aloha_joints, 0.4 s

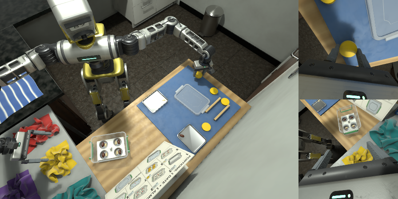R joints 101 55 -100 76 -40 76 -76, 510 -226 199, -1 71 -71, 100 1 0, 110. L joints 98 124 -100 90 -95 86 -33, 129 655 57, 1 0 -100, 1 -100 0, 52. Torso joints 398. Base. Camera 725 230 960, -45 6 -89, 15 99 -1
[1.715, 2.172, -1.754, 1.574, -1.652, 1.501, -0.578, 0.47, 1.762, 0.956, -1.754, 1.318, -0.702, 1.334, -1.324, 1.00, 0.398, 0.000, 0.000, 0.000]

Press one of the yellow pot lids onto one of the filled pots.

[1.662, 2.111, -1.616, 1.760, -1.610, 1.608, -0.342, 0.38, 1.798, 0.953, -1.794, 1.317, -0.678, 1.332, -1.329, 1.00, 0.393, 0.000, 0.000, 0.000]
